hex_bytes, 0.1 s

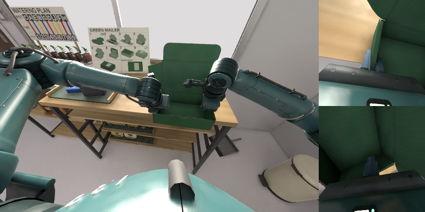R 197 322 346, 14 92 37, 15 -39 91, 0. L -10 342 362, 10 82 56, 99 0 -16, 9. Base. Head 8 43. Camera 368, 0 68 73, 100 0 0

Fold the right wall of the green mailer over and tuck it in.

7B88296E085786680ADF6800800800800800800FFF800800800800800
